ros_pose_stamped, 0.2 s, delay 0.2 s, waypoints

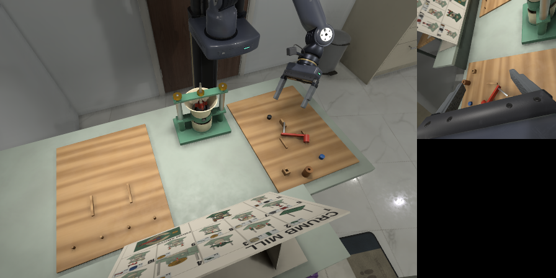R 614 18 1010, 46 -60 -65, -89 -31 -34, 99. Base. Camera 1036 -458 1582, -53 22 -82, 37 93 0
pose: {position: {x: 0.6137, y: 0.0177, z: 1.0097}, orientation: {x: 0.701, y: -0.578, z: 0.407, w: 0.092}}
gripper: {position: 0.0994}
base: {forward: 0.0000, left: 0.0000, turn_left: 0.000}

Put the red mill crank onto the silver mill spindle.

pose: {position: {x: 0.6224, y: 0.0397, z: 0.9853}, orientation: {x: 0.777, y: -0.461, z: 0.418, w: 0.092}}
gripper: {position: 0.1034}
base: {forward: 0.0001, left: 0.0005, turn_left: 0.000}
